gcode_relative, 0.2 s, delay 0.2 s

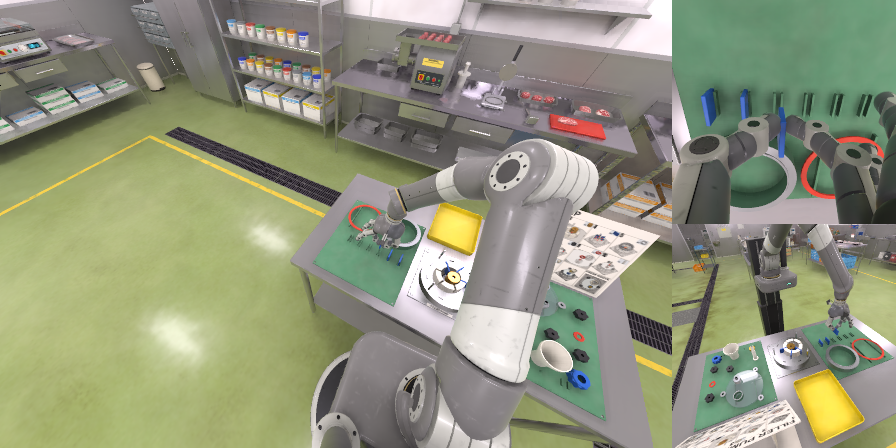R 551 223 107, 1 9 -100, 9 99 9, 1, tips 0 -14 175, 30 95 176, 0 10 178, -30 95 176. Base. Camera 8 188 911, 55 25 -80, 41 -91 0

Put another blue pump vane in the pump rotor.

G91 G1 X-5.9 Y-28.0 Z11.2 A0.0 B-0.2 C3.0 S0.0
